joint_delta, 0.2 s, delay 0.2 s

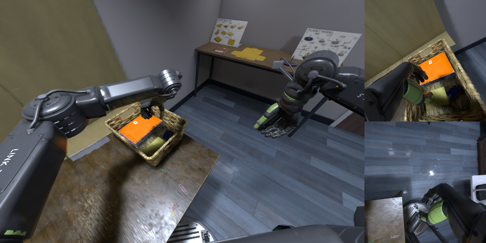R joints 99 79 -84 117 -83 103 -56, 368 -333 1001, -5 59 -81, 7 -81 -59, 24, tips 15 27 124, 21 67 126, 5 67 125, -13 67 122, -28 69 109. L joints 91 8 -92 75 -118 107 -59, 556 46 938, -1 -4 -100, -55 -84 4, 36, tips 15 -20 124, 21 -72 125, 4 -71 126, -13 -72 122, -28 -74 109. Torso joints 382. Base. Head -8 46. Camera 103 -14 1352, 69 -9 -72, -14 -99 0

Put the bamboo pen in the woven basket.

R503501496500500499498499t500500500i500501500m500500500r500500500l500499500 L664668385642797519788492t500497500i500501500m500503500r500502500l500502500 B500500500 E501500
